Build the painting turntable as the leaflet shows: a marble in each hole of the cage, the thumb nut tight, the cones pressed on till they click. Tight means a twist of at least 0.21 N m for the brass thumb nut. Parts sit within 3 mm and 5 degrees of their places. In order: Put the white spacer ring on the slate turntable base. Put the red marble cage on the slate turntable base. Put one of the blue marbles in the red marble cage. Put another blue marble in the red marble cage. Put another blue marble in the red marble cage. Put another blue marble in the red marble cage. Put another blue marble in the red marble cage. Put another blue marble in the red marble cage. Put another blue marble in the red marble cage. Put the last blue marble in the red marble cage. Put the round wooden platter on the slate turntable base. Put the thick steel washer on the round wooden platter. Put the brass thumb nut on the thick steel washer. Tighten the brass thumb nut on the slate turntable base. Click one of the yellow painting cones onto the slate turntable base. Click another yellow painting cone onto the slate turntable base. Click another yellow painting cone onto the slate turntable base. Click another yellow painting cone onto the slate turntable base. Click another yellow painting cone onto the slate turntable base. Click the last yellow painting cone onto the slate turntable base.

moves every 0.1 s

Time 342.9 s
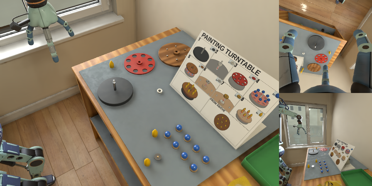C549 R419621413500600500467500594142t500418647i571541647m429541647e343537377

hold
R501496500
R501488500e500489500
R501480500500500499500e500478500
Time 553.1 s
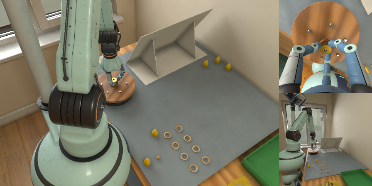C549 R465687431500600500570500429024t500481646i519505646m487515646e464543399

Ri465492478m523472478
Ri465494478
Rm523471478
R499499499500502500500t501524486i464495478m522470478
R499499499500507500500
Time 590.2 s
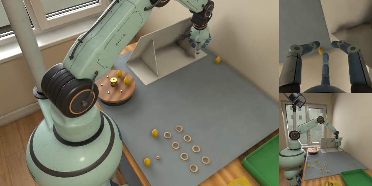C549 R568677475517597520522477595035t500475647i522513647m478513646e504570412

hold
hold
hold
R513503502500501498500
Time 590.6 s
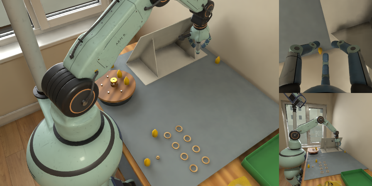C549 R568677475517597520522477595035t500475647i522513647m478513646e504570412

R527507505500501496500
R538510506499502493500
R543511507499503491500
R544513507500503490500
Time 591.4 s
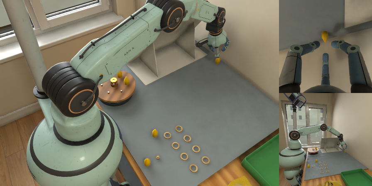C549 R597689479536592516523474594035t500475647i522513647m478513646e514596416

R503504500
hold
hold
R501510501
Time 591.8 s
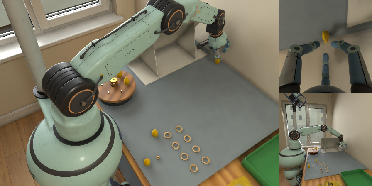C549 R598689479537592516523474594035t500475647i522513647m478513646e515597417

R502521502
R503525503
R504523502
R503519502
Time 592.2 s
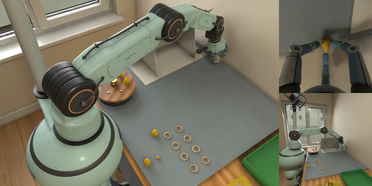C549 R599699480537592516523474594035t500475647i522513647m478513646e516607418

R503515502
hold
R500502500
Rt500499500
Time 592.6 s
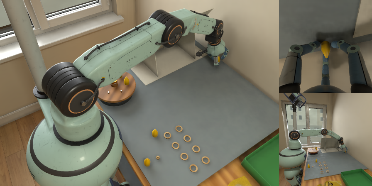C549 R600703480537592516523474594034t500476647i522513647m478513646e516611418

R500501500t500505500i495497500m504497500
hold
Ri495497500
Rt500505500i495497500m504498500
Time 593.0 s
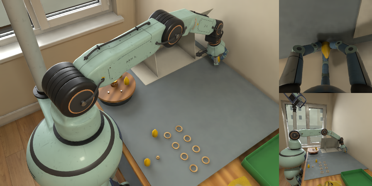C549 R600703480537592516523474594025t500480646i518510647m482511646e516611418

Rt500505500i495497500m504498500
Rt500501500i498499499m501500500
Rt500509495i487492492m512493493
Rt500518489i476486483m524486484
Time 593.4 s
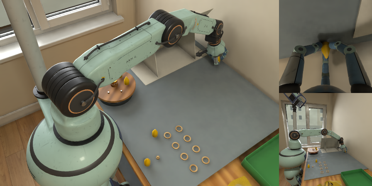C549 R600703480537591516523474594021t500482647i516509647m483510647e516611418

Rt500524485i470483477m530482478
Rt500523486m529483479
R500499500t500522487
R499493500
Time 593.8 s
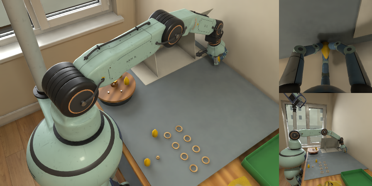C549 R600703480537591516523474594018t500484645i515508646m484509645e516611418

R498486499
R497481499
R497482498
R498488499
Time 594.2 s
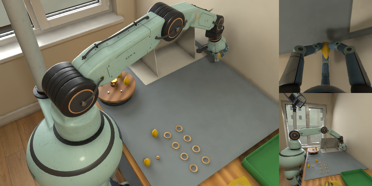C549 R599696480537591516523474594018t500484645i515508646m484509645e515603417

hold
hold
hold
B499500500
B492500500
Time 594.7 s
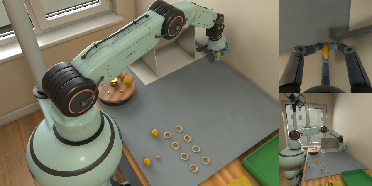C549 R599695480537591516523474594018t500484645i515508646m484509645e515603417

B480500500
B466499499
B453499499
B445499499
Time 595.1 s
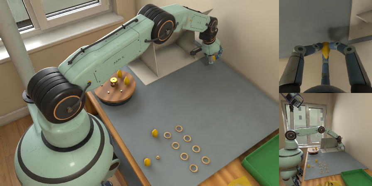C549 R588695473537592516524474594018t500484645i515508646m484509645e504603410

B441500499
R501500501500500499500 B440500499
B445500500
B451499500
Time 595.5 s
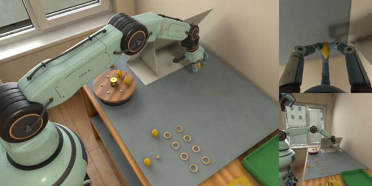C549 R565695459538591516523474594018t500484645i515508646m484509645e482603397

B463499499
B476500499
B490500500
hold
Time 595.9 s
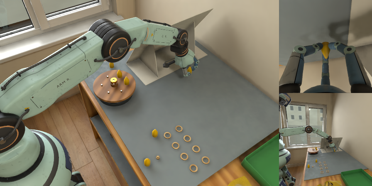C549 R556694452538591516523474594018t500484645i515508646m484509645e472602391

hold
hold
hold
hold
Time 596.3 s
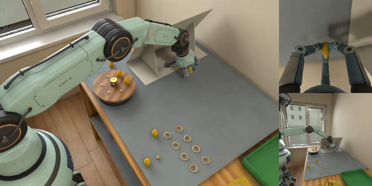C549 R556695453538591516523474594018t500484645i515508646m484509645e473602391

hold
hold
R489491496
R477483491
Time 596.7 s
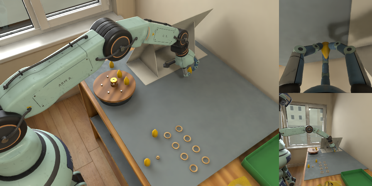C549 R555694452538591516524474594018t500484645i515508646m484509645e472599391

R465480487500501500500
R458485484499502501500
R455487484
R454489484499501501500
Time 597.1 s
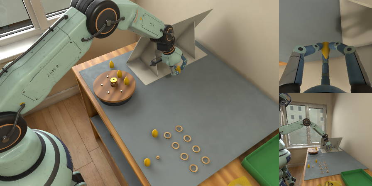C549 R537687446538591515525474593018t500484645i515508646m484509645e464577389

R453490484499501501500
R453489485499502501500
R453488487498502501500i470484478m529484479
R452488488498502501500
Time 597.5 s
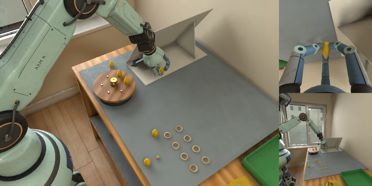C549 R517682440538591514527475593018t500484645i515508646m484509645e453562386

R452488490499502501500
R451488492499502501500
R452489495
R452490497499502501500
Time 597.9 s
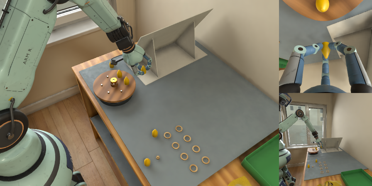C549 R496676437538592512529476593018t500484645i515509646m484509645e442551384

R452492501499502501500
R451494504
R451499506499501501500
R452505507499502501500
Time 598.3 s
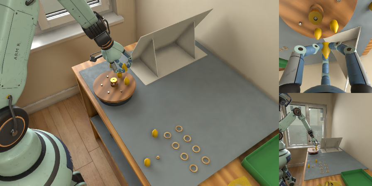C549 R477674438538592511531476592018t500484645i515509646m484509645e431546384

R453513509499502501500
R458519509499501501500
R470523507
R484523504
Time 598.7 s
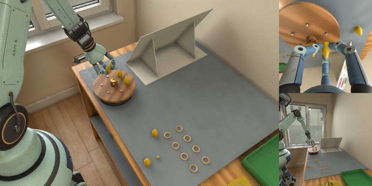C549 R457681442537592508533478592018t500484645i515509646m484509645e423550392

R494515502500500501500
hold
hold
hold
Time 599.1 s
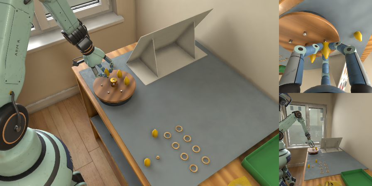C549 R455685443537593508534478592018t500484645i515509646m484509645e423552394

hold
hold
R501500500
hold
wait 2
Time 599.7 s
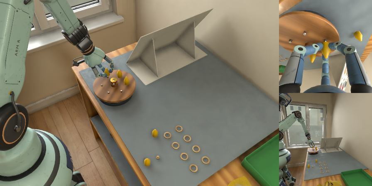C549 R455685443536593508534478592018t500484645i515509646m484509645e424552394

R500503499
R500506498
R500505499
R500502500t500521488i469485478m530485479
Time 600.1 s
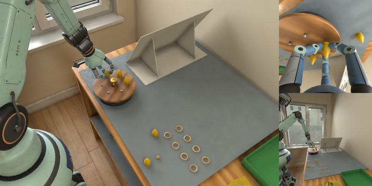C549 R455687442537593508534478592018t500484645i515509646m484509645e424553395

hold
hold
hold
R501501500501500499500
R501502500
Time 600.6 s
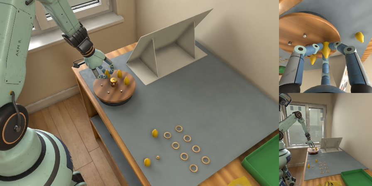C549 R456687442537592509533477592018t500484645i515509646m484509645e424553395

R500503500500500500500
R500504500
R500504500
R500503500
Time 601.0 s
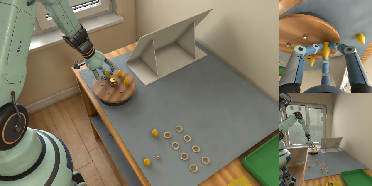C549 R456689442537592509534478592018t500484645i515509646m484509645e424554396

hold
hold
hold
R500502500
R501505499
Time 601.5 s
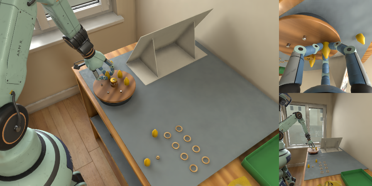C549 R456689442537592509533478592018t500484645i515509646m484509645e424555396

R501506499
R500507499
hold
hold
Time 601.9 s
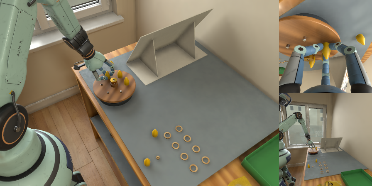C549 R456690442537592509533477591018t500485645i514510646m484510646e424555397

hold
R501501499
R500496499
hold
